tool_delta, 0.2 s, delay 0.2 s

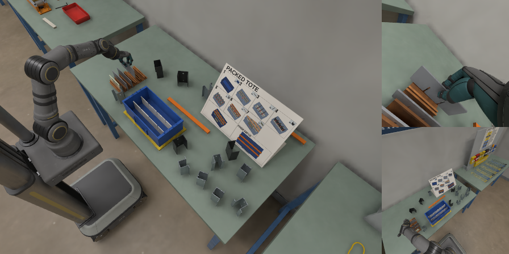R -349 920 971, 0 100 0, 75 0 66, 0, tips 12 34 104, 18 45 105, 3 46 105. Base. Camera 1031, 0 85 52, 100 0 0

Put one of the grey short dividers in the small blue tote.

R495499448500500511500t501515494i499491496m500496498 B500500500
